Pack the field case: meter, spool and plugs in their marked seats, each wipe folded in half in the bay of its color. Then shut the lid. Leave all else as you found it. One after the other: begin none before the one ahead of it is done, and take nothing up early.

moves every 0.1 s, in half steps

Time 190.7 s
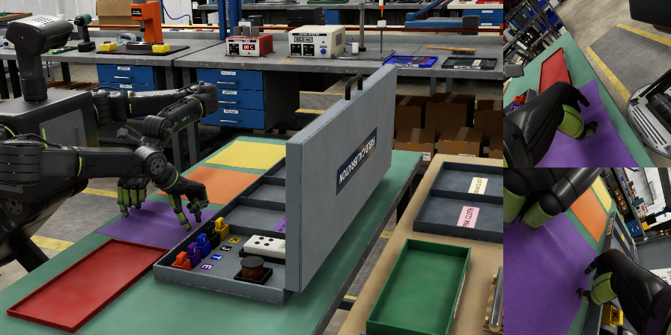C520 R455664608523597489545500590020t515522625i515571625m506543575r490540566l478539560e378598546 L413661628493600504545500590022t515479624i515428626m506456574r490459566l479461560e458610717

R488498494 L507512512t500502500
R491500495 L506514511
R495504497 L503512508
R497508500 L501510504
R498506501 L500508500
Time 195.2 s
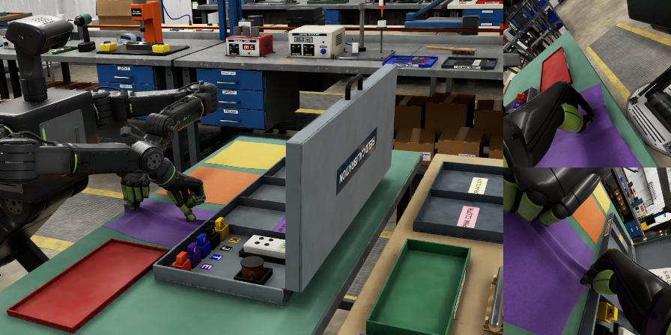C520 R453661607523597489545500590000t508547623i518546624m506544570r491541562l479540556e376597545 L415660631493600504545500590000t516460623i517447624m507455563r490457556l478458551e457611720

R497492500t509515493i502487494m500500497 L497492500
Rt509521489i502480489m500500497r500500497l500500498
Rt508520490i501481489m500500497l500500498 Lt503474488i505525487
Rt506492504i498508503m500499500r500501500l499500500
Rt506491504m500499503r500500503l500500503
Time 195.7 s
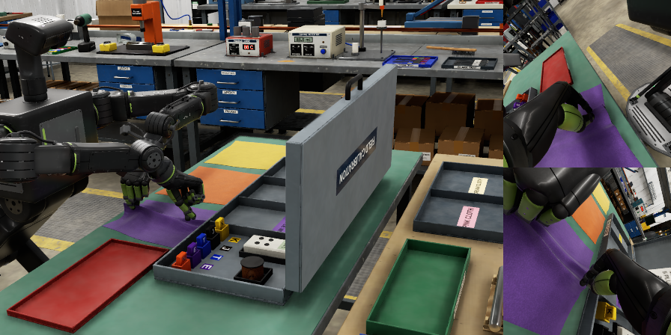C520 R453660607523597489545500590000t508549622i518543623m506544568r490541560l478540554e376596545 L415660631493600504545500590000t516460623i517447624m507455563r490457556l478458551e457610720

Rm500499504r500500504l500499504
Rm500500504r500499504l501499504 L497498500
Rm500500503r500500503
Rm500500502l500500502
Rr500500501
Rm500500501r500500501
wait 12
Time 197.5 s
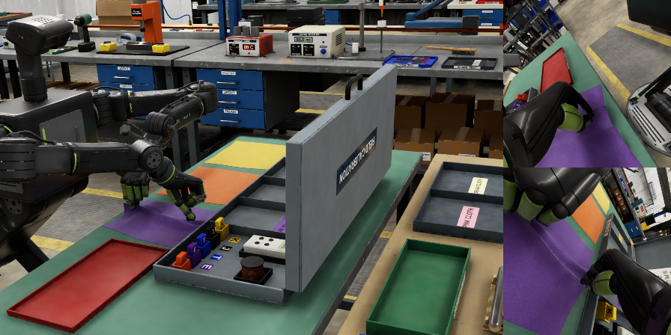C520 R453660607523597489545500590000t508548622i518545623m506544574r490540566l479539559e376596545 L415660631493600504545500590000t516460623i517447624m507455563r490457556l478458551e457610720

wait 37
Rt507495502i499507502 L497508500t502479491i504521490
Rt507491502i498510502 L497516500t502482493i503517492
Rt507487502i498514502 L497520500t501485494i502515494
Rt506486502i497516502 L497518500t501486495i502514495
R495498497t506488503i498513502 L497512500t500492497i501508497m500500502r500501502l501501501
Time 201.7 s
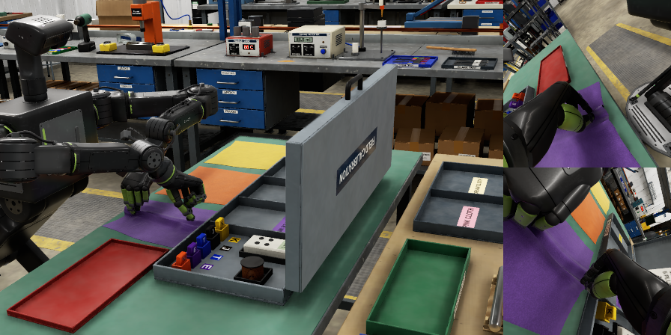C520 R453660607523597489545500590000t508542622i518547623m506544574r490540566l479539559e376596545 L415664630492600504545500590000t515461624i516447625m507455563r490457556l478458551e457613720

R491500492t507492503i498512503 L497502500t500502500i500497500m500501507r500504504l501503503
R488500484 L497494500t499510501i498489501m500500508r500502508l501502507
R485502481 L497486500t499511501i497488501r500501507
R484502480 L497480500m500500502l500500504
R483502478t500501500 L497476500t500503500i499497500m499500502r500500502l500500502
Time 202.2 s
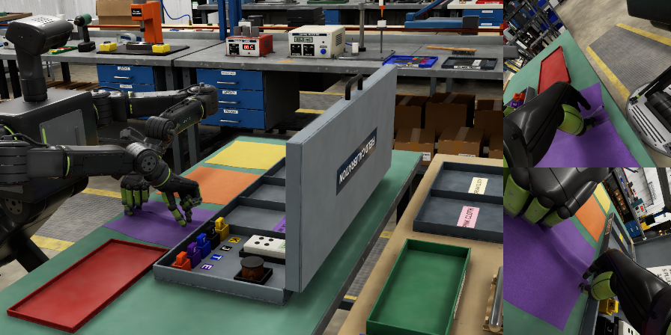C520 R451661603523597489545500590002t515534625i516559626m506544574r490540566l479539559e372597542 L414662630493600504545500590010t515471625i515436626m507456571r490460565l479461558e457612719

R483502478e487504493 L495480494r500500502e501482492
R484502480i500499500 L490486487t500497500i500502500m500501503r500500501l500500501
R485502481 L484494480t500493499i501505499m500501501
R486502483 L479502473t500495500i501505500m500500501
R490504487 L478508472t500499500i500502500
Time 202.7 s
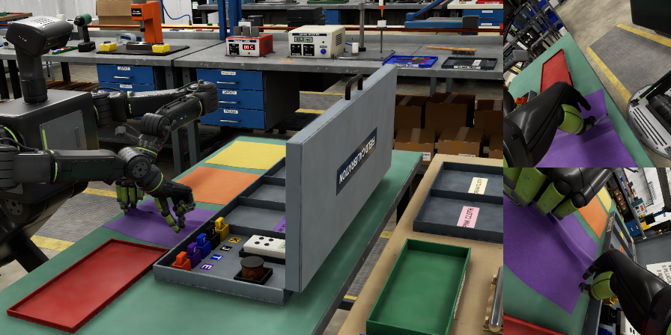C520 R447662598523597489545500590001t515535625i516558626m506544574r490540566l479539559e367598539 L412660626493600504545500589004t515466624i516439625m506457574r490460566l479461559e458609714

R494506492 L479512473t500496499i500505499m500500499r500500499l500500499
R496508495 L484512480t500499500i500502500m500500501r499500500l501500500
R499508498 L490510487t500495499i501505499m500500499r500500499l500500499
R500508500 L493510495t500501500i500499500m500500501r500500501l500500501
R498508501 L497512500t500496499i500504499m500500499r500500499l500500499
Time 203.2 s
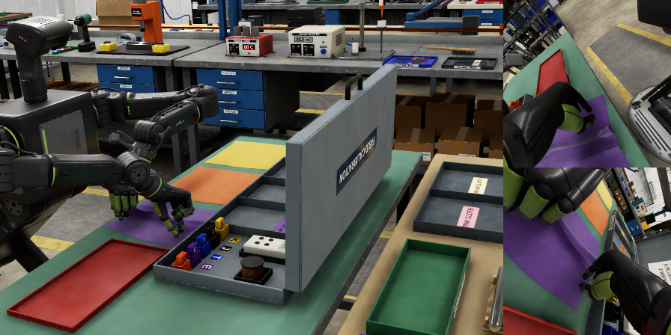C520 R446664597523597489545500590001t515535625i516558626m506544574r490540566l479539559e366599538 L408663622493600504544500590000t515463623i516443625m506456574r490460565l479461559e458611708

R498510501 L498512501t500501500i500499500m500500501r500500501l500500501
R498510501 L498512501t500496499i500504499m500500499r500500499l500500499
R498506501 L498510501t500493498i501507498m500500497r500500497l501500497
R497506500i500501500 L497506500t500494498i501506498l501500497
R496506498 L497502492t499505502i499495502m500500502r500500502l500500502
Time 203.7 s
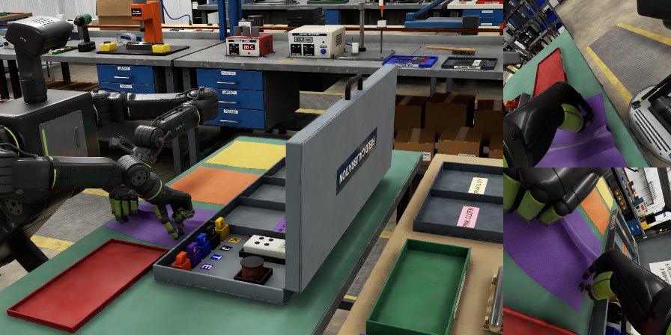C520 R446666597523597489545500589001t515535625i516558626m506544574r490540566l479539559e367600539 L408666622493600504545500590000t515459622i517448623m506456571r490460563l479461557e458613708

R495506494 L494500487m500500502r500500502l500500502
R494506489t501501499 L493500478t500506502i499494502m500500502r500500502
R493506485 L492502473i499496501m500500501r500500501l500500501
R492506481 L491504469t499500500i500496501
R493506478498500501500t500499500 L489506467t498495499i500499500
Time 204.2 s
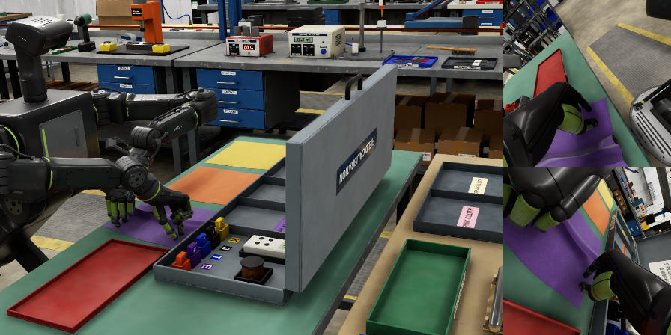C520 R446666596524597489544499590002t515536624i515562626m506544574r490540566l479539559e365601537 L407665618493600504544499590009t517473626i516442625m506456574r490460566l479461559e458613702

R493508478i501495499 L489506467t497490498
R492508481i501494498 L489506467t497485497e498500471
R492508481i501493498 L489506467t497482496e496500470
R491506479i501492498 L489506467t498481496e496504472
R491506479i501493498 L489506467t498481495e495506471
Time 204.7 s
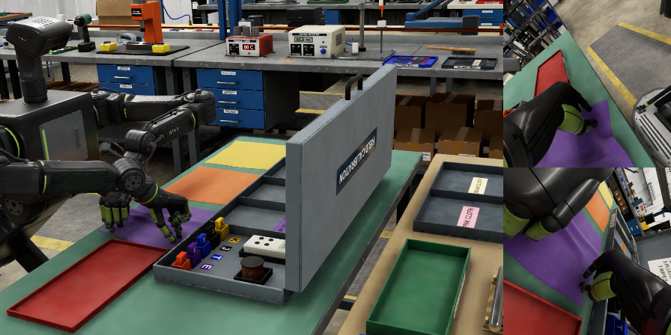C520 R445666591524596489544499590002t515535624i515561626m506544574r490540566l479539559e362602536 L405666610493600505545499590006t515470625i516442625m506456574r490460566l479461560e457612693

R491506482t500502499i501494498 L491506469t499484496
R493506488t500506498i501492497m500500498r500500498l500500498 L491504482
R495504494t501508498i502491497m500500497r500500497l501500497 L494500492t501498500i499494502
R496500495t501508498i502490497m500500497 L496496498t501500500i499493502
R496494495m500500497r500500497l501501497 L499490498t501502500i498493502
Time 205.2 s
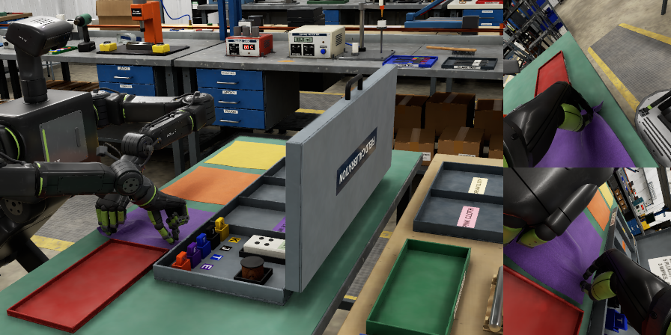C520 R444666589524597489544500590000t515539623i517556624m506544571r490540563l479539557e361602535 L403666605493600504545500590000t514458623i516444625m506456574r490460566l479461560e456612689

R496486498m500500497r500500497 L499482498t501504501i498494502
R498480501t501505498m500500497l500500498 L498476501t501506502i500499501
R499476506t500501500i500498500m500500497r500500497l500500498 L500478510i500502499
R503478513t500499500i499500500 L506480518t500506501i500500499
R510484525t500498501i499502501m500499500r499500500l500501500 L514486530
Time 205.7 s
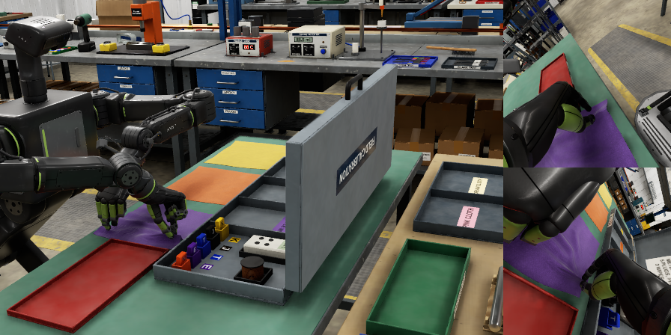C520 R444662590523597488544500590000t515539623i517554624m507544567r490540559l479540553e361600536 L404661607493600504545500589001t515464624i516441626m506456574r490460566l479461560e457610691

R516492536t500494501i499507501m500499503r500500503l500499504 L519494543t500506500i499496500
R520496545t500492501i499509501m500499505r500500504l500499503 L519500553i499496500
R523498551t500492501i499508501m500499504 L522502557t501505500i500495500
R522500554t500492500i499507500m500500503r500500502l500500502 L525502557t500504500i500496500e502500567
R521500549i499505500m500500502r500500502 L524500555t500504500i500495500
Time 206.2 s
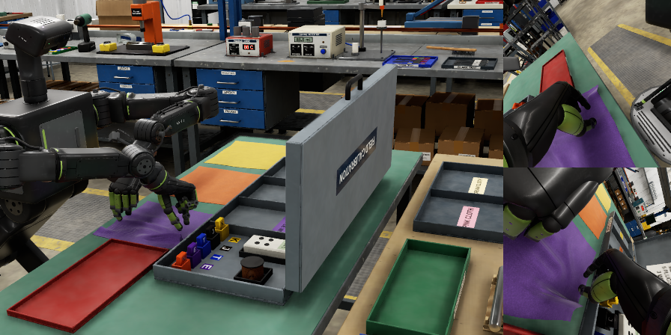C520 R450661601523597488544500590009t515530624i515564626m507543572r490540563l479539557e371597541 L410661620493600504544500590011t515472624i515435626m506456574r490460566l479461560e458610707

R517500540t500496500i499505500m500501502r500500502 L519500543t500503500
R512500528i500503500r500500502l500500502 L515500532
R506498513 L505500516
L499498506
R497498500
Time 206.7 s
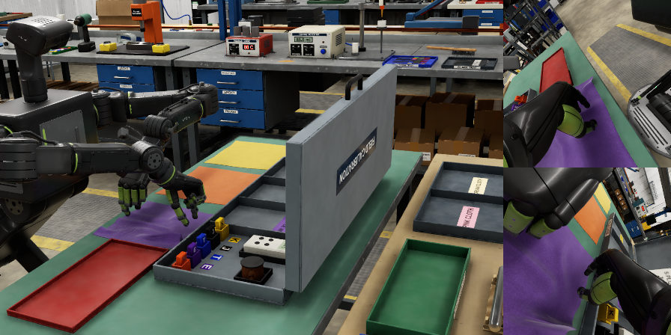C520 R453661608523597488544500590015t515526624i515568625m507544574r490540566l478539560e376596545 L414661628493600504545500589016t515475624i515431626m506456574r490460566l479461560e458611716

L499498498
R496500498t501498500i500502500 L499500498t500503500i500498500
R491506489503500498500 L498510497502500499500
R488512479505500496500t500497500i500502500 L498518494503500498500t500502500
R490516477 L498516494
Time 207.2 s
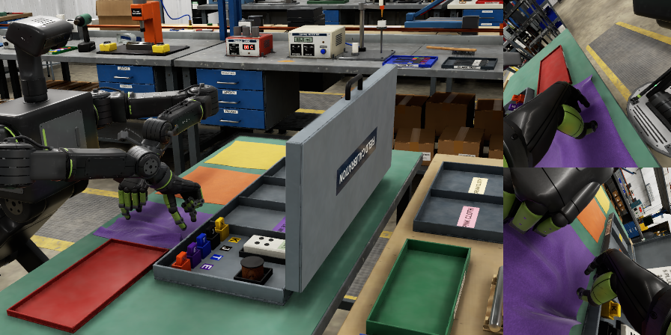C520 R452663605525596490544498590019t515523624i515570625m507544574r490540566l478539560e374598543 L414664627493600505545498590019t515477624i515430626m506456574r490460566l479461560e458612715

R490516485503500500500 L498512497
R494514492503500500500 L498510501
R496510498 L498508501
R498508501 L498506501
R500508500 L497504500
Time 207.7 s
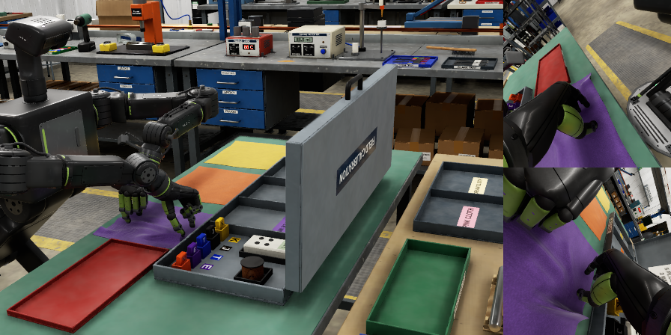C520 R451666604525597492544496590020t514522624i515570625m507544574r490540566l478539560e372601541 L414666627494600505545499590019t515477624i515430625m506456574r490460566l479461560e458613714

R499508498
R499508498 L498504501t500498500i500501500
R500508500t501506499i500495499m500500499l500500499 L500504503t501493499i501506499m500500499r500500499l500500499
R501508504t501511498i501490498m500500497r500500497l501500497 L502504506t501488498i501511498m500500497r500500497l501500497
R502508506t502515497i502486497 L502504509t501486496i502515496
R503506508t501512498i501493498m500500497r500500497l501501497 L502504509t501489497m500500497r500500497l501499497
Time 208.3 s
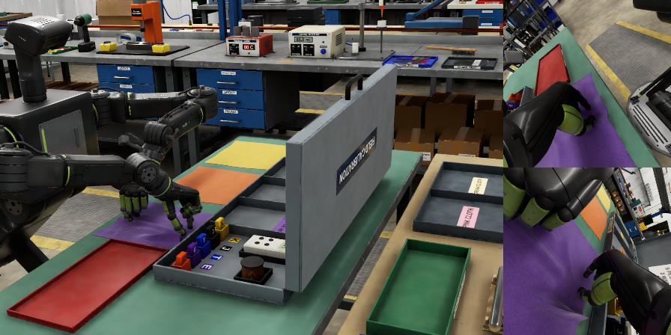C520 R451666604524597491545497589009t514528623i517559623m507544571r490540563l479539557e373601542 L414666627493600505545498590000t516464622i517441623m506456572r490460564l479461557e458613715

R503506510t502513498i500495499m500500497r500500497l501500497 L502502509t500493498i501509498m500500497r500500497l501500497
R502504512t502507499i499500500m500500497r500500497l500500498 L501498507m500500497
R500504510t502509498i500497499m500500497r500500497l500500498 L501498507t500497500i500503500m500500497r500500497l500500498
R502504509t503510498i501495499m500500497r500500497l500500498 L502498506t500496500i500503500m500500497r500500497l500500498
R501504507m500500497l500501498 L502498506i500504499m500500497l500500498
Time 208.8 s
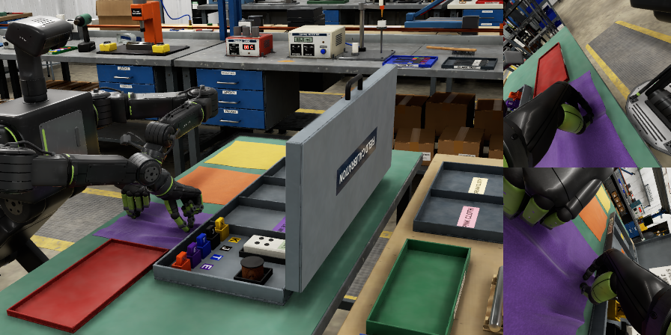C520 R452666606525597491544497590000t514535622i517555622m507544567r491540559l479540554e374601543 L415666629494600505545498590000t516459621i517446622m507456567r490460560l479461554e457614717

R501502507t502507499i500496500m500500497r500501498l500501498 L501498507t500495499i500505499m500500497r500499497l500499498
R501502507t502507498i500496499m500500497 L501498507t500495499i501506499m500500497
R502502509t502508498i500496499m500501498r499501499l500501499 L501500504i501506498
Rt502509498i501496499m500501498r499501499l500501499 L500500503t500494498m500499498r500499499l500499499
L500500503i501507497
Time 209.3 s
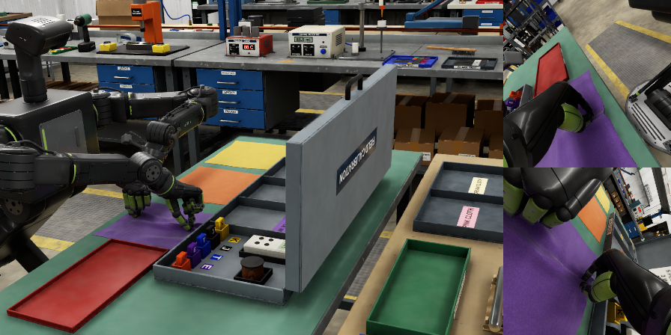C520 R453666607525597492545496589000t515537623i517552622m507545563r490541557l478541551e375601544 L415666630494600505545498590000t515458622i517447623m507456563r490459557l479459551e457614719

R498500501t502509498i501496499r500501499 L500496503t501494498r499499499
R497498502t502509497i501495498r500501499 L500494500r499498499l500499500
R497494502t501510497 L500488500
R498488501r500501499 L497484500
R498482501t501507498i500497499 L497480500t499502503i499497503m500501512r500503510l501503509
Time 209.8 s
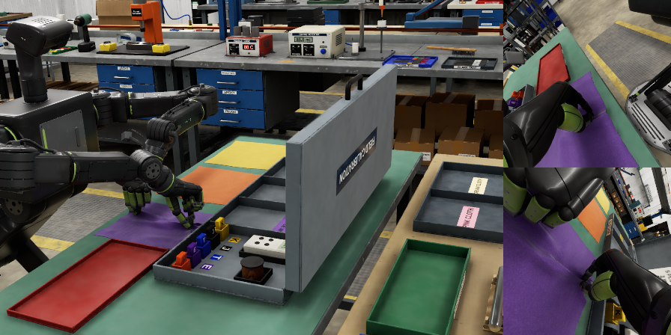C520 R453665607524597492544497590000t515538623i517553622m507545563r490542556l478542551e375600544 L416664631494600505544498590000t516458622i517447623m507455563r490457556l478458551e457613719

R497480500t500502500i499500501 L497480500
R497482500t500501500i499501501m500500501r500500501 L497484500t500500502i500500502
R500486500l500500501 L497488500t500497500i501505500l500500502
R500492500t501502500i500499500m500500502 Lt501494498i501507498m500500499
Rr500500501 Lt501488496i502512496m500500497r500499498l500500498
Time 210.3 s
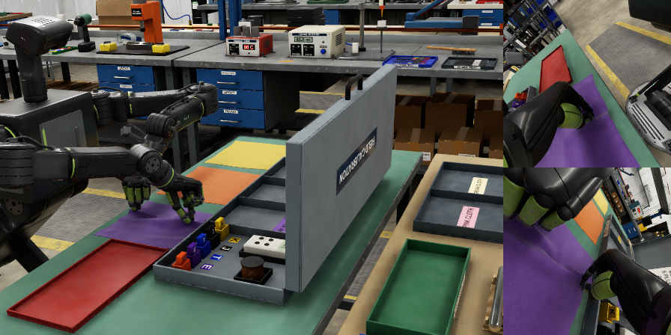C520 R453662607524597492544496590000t515539623i517554624m507545564r490543557l478542552e375599544 L416661630494600505545498590000t515459625i517447626m507456574r490460566l479461560e457611719

Lt502484494i503515494r500500497l501500497
Rt501503499i500498499l501499501 Lm500500497
Lm500500497r500500498
L498498497498500501500t501491497i499510496m500500499
L495500494497500502500t500501499i497502498m500500502r500500502l500500501
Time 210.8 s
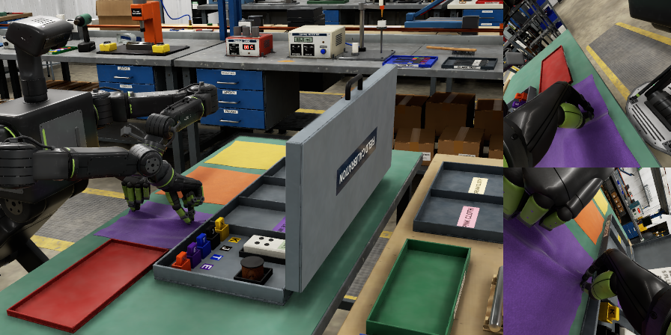C520 R453661607524597492544496590000t515539623i517554624m507545565r490542558l479541553e375599544 L415661630493600504545499590000t515457624i518447626m507456570r490460562l479461557e457611719

Ri500498500 L494502492494500502500t500515501i496486500m500500504l500500502
L493504491494500502500t500507500i499495500e501504502
Re501494502 L494504492494500502500t500516500i498485500r500500502
L495506494t500511500i499489500l500500501
L498508497498500501500t500510500i499490500
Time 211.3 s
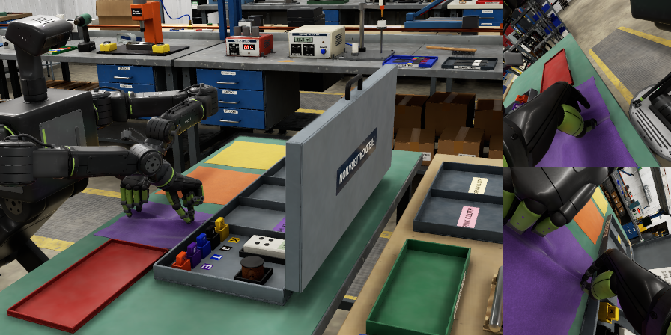C520 R453661607525597492544496590000t515540623i517554624m507545564r490542558l479541553e375598544 L414663628491600500545504589016t515474624i515431626m507456574r490460566l479461559e457612719

Ri500498499 L499510498
L500510500
L498510501
L497510500
L497508500
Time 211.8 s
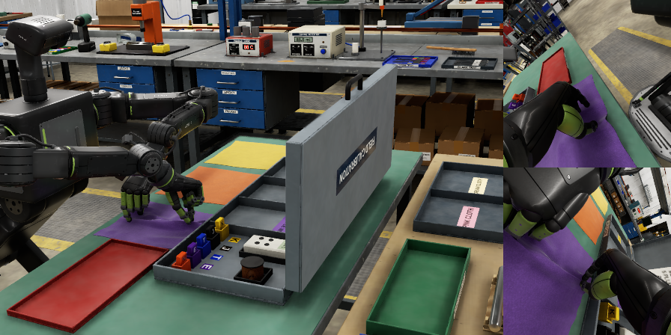C520 R453661607524597492544497590000t515540623i517553624m507545565r490542558l479541553e375598544 L414665628490600500545504589020t515477624i515429626m507456574r490460566l479461559e457615719

R497498500 L497506500
Rt500502500i500498500 L498508501
Rt500503499i500497499l500501499
Rt500500502i500501502m499499510r500498508l500498507 L497508500i500502500
Ri500500502 L496508498t500495499i501507498r500500499
Rt500501501i500499501 L496508495t500489498i501512497m500500497r500500497l500500498
Rt500505500i501495499 L495508494t501484497i502514497l501500497
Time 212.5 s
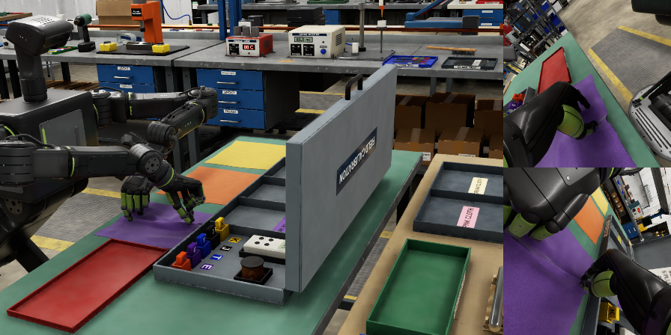C520 R453661607524597492544497590000t515540625i517554626m506543573r490540565l479539559e375598544 L415666628491600501544503589018t515478624i516434625m507456574r490460566l479461559e457614718

Rt500506500i501494499r500500501 L494508492i501509498m500500497r500500497
L493508491i501505499m500500497r500500497l501499497
Rt500503499i500497499 L490506490t500484497i500504499m500500497
Rt500502499i500499500 L490506490m500500497r500500497l500500498
L493506491t501487497i500504499m500500497r500499497l500500498
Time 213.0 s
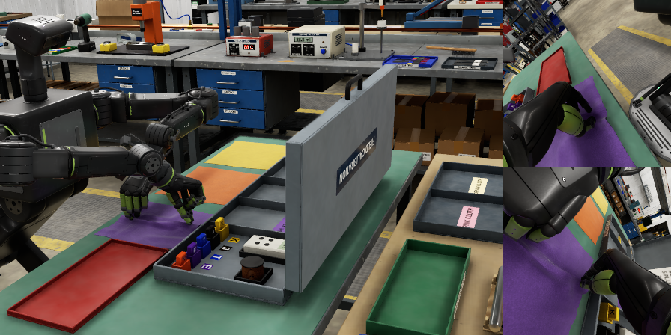C520 R453662607524597492544497590000t515541626i517551626m506544574r490540566l479539560e375598544 L414666626491600501544503589001t515467623i517446622m507456568r490460561l479461555e458615716

Rt501510496i501492497m500500499r500500499l500501499 L494504492t501490497i501504499m500500497l500500498
Rt501511496i502489496m500500497r500500497l501501498 L491504492m500500497r500499497l500499498
Rt501513495i502487495l501500497 L491504492m500500497r500499498
Rt502515494i503485494m500500497r500500497l501500497 L494502492t500494499i500502500m500499498l500499499
Rm500500497r500500497 Li500502500r500499499l500499499
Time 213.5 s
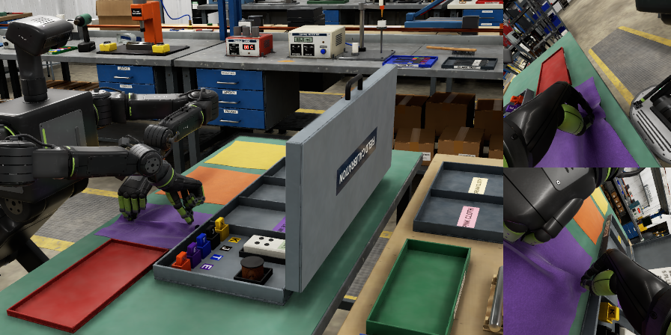C520 R453661607524597492544497590000t514543625i517551626m506544572r490540563l479539557e375598544 L413666625491600500544504589000t516462621i518449621m507456564r490459557l479460552e458615715

Rm500500497r500500497l500500498 Lt500493499i500503500r500499499
Rt501514495i498485494m500500497r500500497l500500498 L496500498t500493498i500503499l500499499
Rm500500497r500500497l500500498 L496496498t500492498i500504499r500499499
Rt502512496i497488495m500500497l500501498 L496490498
Rt503499500i497501500r499501499l500501499 L497484500
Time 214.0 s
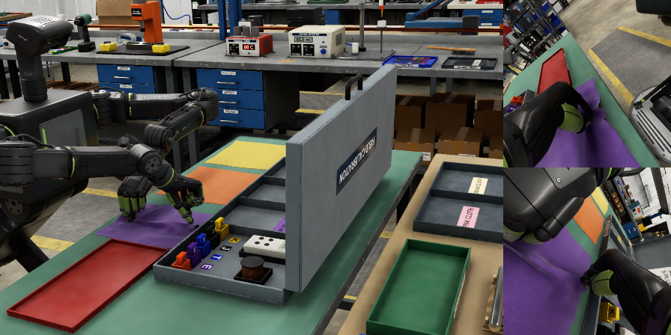C520 R453662607524597492544496590000t511543624i518549625m506544566r490540559l479540553e375598544 L413666624491600500545504589000t516459622i517450622m507455563r490457556l478458551e458615714

Rm500500503r500501503l500500502 L497482500t501493498i501505498
Rm500500505r500500505l500499504 L497482500i501506498
Rt504507499i501496499m500500506r500500505l500499504 L497484500
Rt504512497i502491497m500500501r500500501l500500501 L498486501t499502503i499496503m499501511r500502510l501503509
Rt503511497i501492497m500500498r500501498l500501499 Li499497503
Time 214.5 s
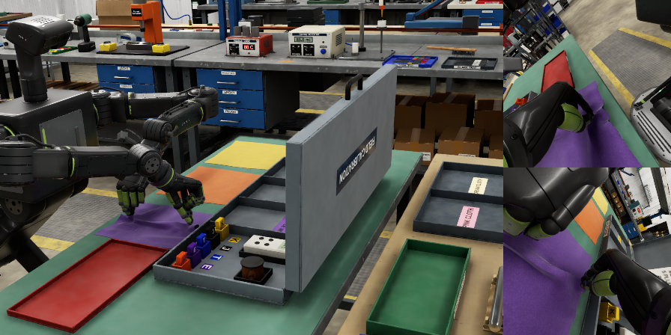C520 R453661607524597492544496590000t512541625i517550625m506544571r490541563l479539557e375598544 L413662624491600500545504589000t515458622i517450623m507455563r490458556l478458551e458613714

Rt503507498i500496499m500500498r500500498 Lt500500502i500499502
Rt503502499i499501500m500500501r500500501l501500501 Lt500495500i500504500m500500503
Rm500500503r500499503l501499502 Lt501494498i501506498
Rm500500504l500499503 Lt501488496i502511496m500500497r500500498l500499498
Rr500500502 Lt501487496i502512496m500500497r500500497l500500497
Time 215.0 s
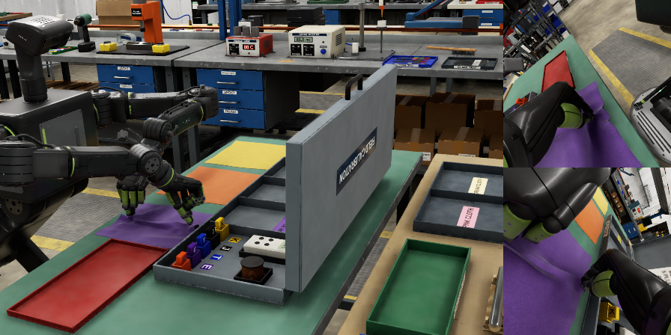C520 R453661607524597492544496590000t512540625i517550625m506544572r490540564l479539558e375598544 L413661624491600500545504589000t515459625i517450625m506456574r490459565l479461559e458613715

Rm500500502 Lt501497499i500499500m500500497
Rr500500501 Lt501497499m500501500r500500499l500500499
Lt501497499m500500502r500500502l500500501
Rr500500501 Ll500500502
Ll500500502
Rl500500501 Lm500500501r500500501
Lm500500501
hold
Lr500500501
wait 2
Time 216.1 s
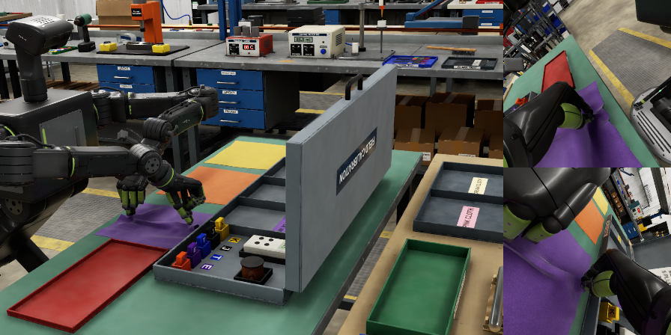C520 R453661607524597492544496590000t512540625i517550625m506544574r490540566l478539560e375598544 L413661624491600500545504589000t514461625i517450625m506456574r490460566l479461559e458613715

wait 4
Ri500500501
hold
Rt504515495i502488495m500500499r500500499l501500499
Rt504518494i503484494m500500497r500500497l501500497
hold
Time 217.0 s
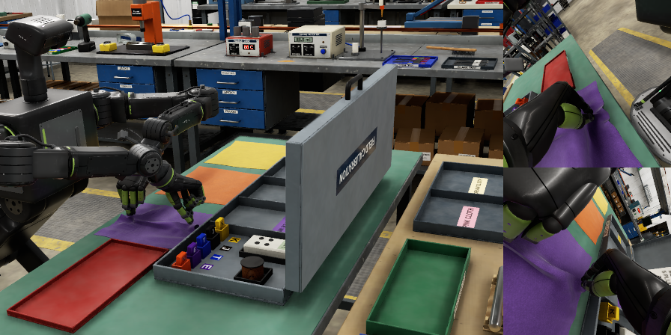C520 R453661607524597492544496590000t512542624i517551625m506544573r490540565l479539559e375598544 L413661624491600500545504589000t514461625i517450625m506456574r490459566l479461559e458613715

Rm500500497r500500497l501500497
Rt504503500i500499500m500500497r500500497l500500497
Rt504501500i500502500r500501498l500501499
Rm500500501r500500501l500500501
Rm500500503r500500503l500500503
Rm500500504r500500503l500500503
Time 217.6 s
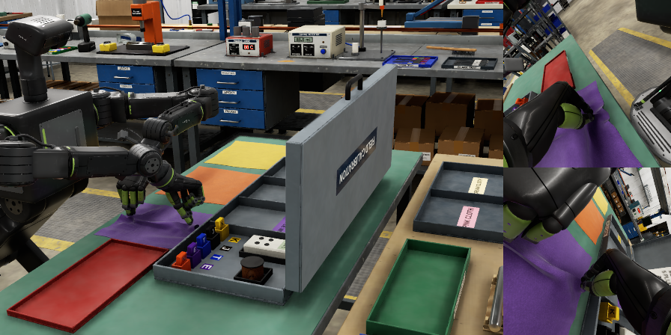C520 R453661607524597492544496590000t512539625i517550625m506544570r490540563l479539557e375598544 L413661624491600500545504589000t514461625i517450625m506456574r490459566l479461559e458613715

Rm500500503r500500503
Rm500500502l500500502
hold
Rm500500501
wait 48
Li500501500
hold
